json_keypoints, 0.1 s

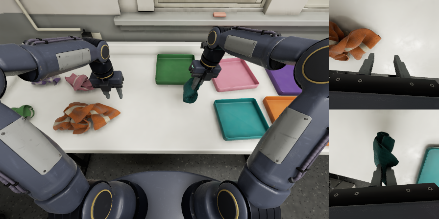R 506 -134 174, -4 22 -97, 19 -96 -22, 8. L 463 216 162, 0 -1 -100, 1 -100 1, 44. Base. Head 0 56. Camera 44 0 681, 56 0 -83, 0 -100 0
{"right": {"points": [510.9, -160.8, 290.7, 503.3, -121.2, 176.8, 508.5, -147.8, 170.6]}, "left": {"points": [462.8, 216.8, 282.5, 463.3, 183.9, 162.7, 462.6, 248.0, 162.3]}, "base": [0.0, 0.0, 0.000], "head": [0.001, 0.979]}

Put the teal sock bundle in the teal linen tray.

{"right": {"points": [500.9, -194.3, 292.8, 493.7, -157.1, 178.2, 498.2, -182.0, 172.7]}, "left": {"points": [462.8, 216.6, 282.4, 463.4, 183.9, 162.6, 462.6, 248.1, 162.3]}, "base": [0.1, 0.1, 0.000], "head": [0.000, 0.979]}
